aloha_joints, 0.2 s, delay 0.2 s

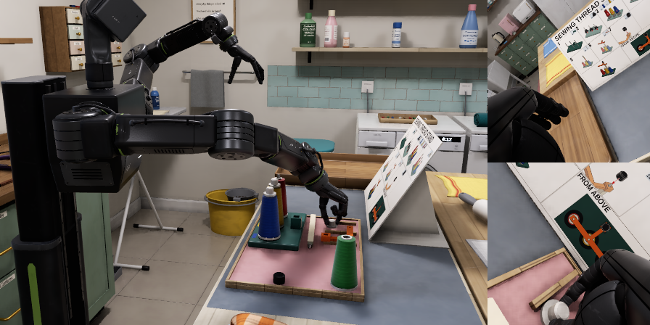R joints 93 3 -116 66 66 -49 71, 636 52 29, 0 0 -100, 99 17 0, 7, tips 13 25 105, 13 52 106, 5 36 62, -8 34 55, -18 33 50. L joints 30 113 0 111 109 -76 20, 392 412 366, 0 0 -100, -100 0 0, 81, tips 13 10 103, 18 -89 104, 3 -90 105, -11 -90 102, -24 -88 86. Torso joints 707. Base. Camera 436 -1170 500, -3 97 -25, 100 3 0
[0.532, 1.967, 0.007, 1.932, 1.907, -1.332, 0.346, 1.00, 0.013, 0.010, 0.103, 0.018, -0.089, 0.104, 0.003, -0.090, 0.105, -0.011, -0.090, 0.102, -0.024, -0.088, 0.086, 1.619, 0.053, -2.019, 1.153, 1.144, -0.848, 1.239, 0.08, 0.013, 0.025, 0.105, 0.013, 0.052, 0.106, 0.005, 0.036, 0.062, -0.008, 0.034, 0.055, -0.018, 0.033, 0.050, 0.707, 0.000, 0.000, 0.000]

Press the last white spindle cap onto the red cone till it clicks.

[0.533, 1.967, 0.007, 1.932, 1.907, -1.332, 0.346, 1.00, 0.013, 0.010, 0.103, 0.018, -0.089, 0.104, 0.003, -0.090, 0.105, -0.011, -0.090, 0.102, -0.024, -0.088, 0.086, 1.644, 0.067, -2.013, 1.202, 1.140, -0.871, 1.262, 0.00, 0.014, 0.036, 0.102, 0.014, 0.042, 0.103, 0.005, 0.036, 0.057, -0.008, 0.034, 0.051, -0.017, 0.033, 0.047, 0.707, 0.000, 0.000, 0.000]
